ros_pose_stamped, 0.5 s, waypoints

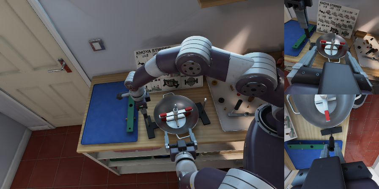R 570 -229 222, 0 0 -100, -44 90 0, 21. L 381 -131 228, 29 -87 -40, -95 -32 0, 94. Base. Camera 338 150 937, 30 -52 -80, -95 -27 -18
right_pose: {position: {x: 0.5701, y: -0.2289, z: 0.2216}, orientation: {x: -0.228, y: 0.974, z: -0.001, w: 0.001}}
right_gripper: {position: 0.0205}
left_pose: {position: {x: 0.3811, y: -0.1306, z: 0.2281}, orientation: {x: 0.679, y: -0.489, z: 0.445, w: 0.318}}
left_gripper: {position: 0.0940}
base: {forward: 0.0000, left: 0.0000, turn_left: 0.000}

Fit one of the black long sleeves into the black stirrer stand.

right_pose: {position: {x: 0.5699, y: -0.2290, z: 0.1783}, orientation: {x: -0.228, y: 0.974, z: -0.001, w: 0.002}}
right_gripper: {position: 0.0000}
left_pose: {position: {x: 0.3815, y: -0.1306, z: 0.2280}, orientation: {x: 0.679, y: -0.489, z: 0.445, w: 0.318}}
